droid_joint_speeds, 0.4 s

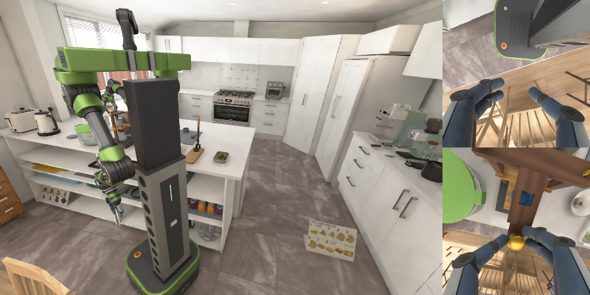R joints -3 53 66 25 -88 145, 770 -138 1224, -1 -1 -100, -71 -70 1, 25, tips 0 -22 144, 12 18 145, -12 22 146. L joints -4 -51 116 3 -105 4, 37 220 840, 0 0 -100, -100 0 0, 40, tips 0 29 145, 12 -28 146, -12 -28 146. Torso joints 767. Base. Camera -902 491 1675, 55 -71 -44, -78 -62 4

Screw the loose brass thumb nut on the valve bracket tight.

[0.05, 0.49, -1.02, 0.42, -0.63, -1.67, 0.79, 0.000, 0.000, 0.000, 0.000, 0.000, 0.000, 0.000, 0.000, 0.000, 0.00, 0.00, 0.00, 0.00, 0.00, 0.00, 0.68, 0.000, 0.000, 0.000, 0.000, 0.000, 0.000, 0.000, 0.000, 0.000, 0.000, 0.000, 0.000, 0.000]
